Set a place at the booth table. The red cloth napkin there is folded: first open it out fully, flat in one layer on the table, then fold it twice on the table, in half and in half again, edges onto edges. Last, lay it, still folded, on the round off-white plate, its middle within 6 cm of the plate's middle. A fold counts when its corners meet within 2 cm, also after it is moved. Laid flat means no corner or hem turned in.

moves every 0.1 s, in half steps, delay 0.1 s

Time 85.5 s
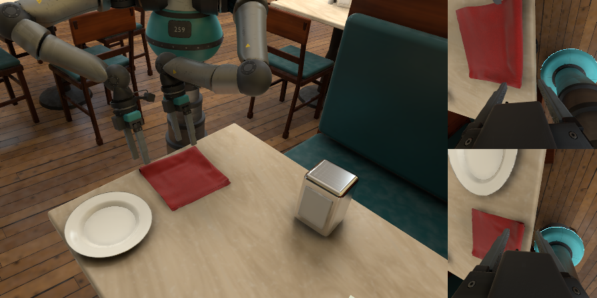C538 R451662435523594475437534570056e377575460 L480661458523594475436534569068e523594438

hold
R500514500 L502514501500500500497e495494496
R502530501498500499497 L504528501500500500495e491490495
R504536501 L504534501e494498500
R504532499500500500500 L504532501e499508504
R503520499 L503522503
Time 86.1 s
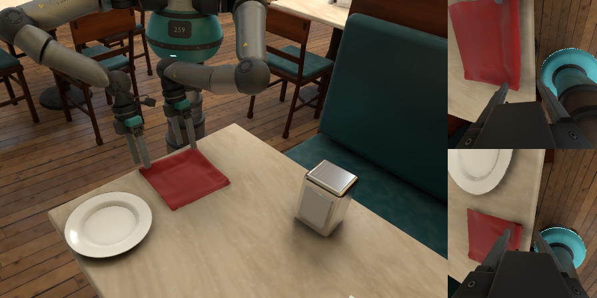C538 R451667435523594475437534569053e378579459 L481666458523594475436534569063e522594438

hold
hold
hold
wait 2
R500502500 L500502500
R500506500 L500504500
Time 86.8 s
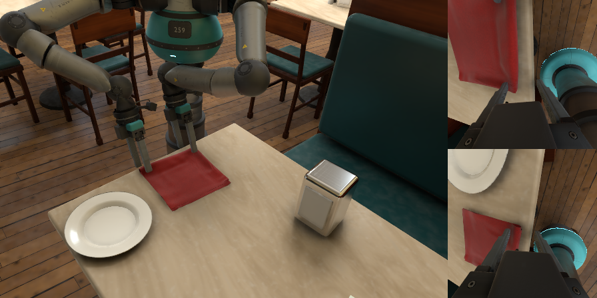C538 R451669435523594475437534569053e379580459 L481668458523594475436534569063e522595438

R500510500 L500508500
R500510500 L500508500
R499510502 L500508500
R499510502 L500508500
R499510502 L500508500
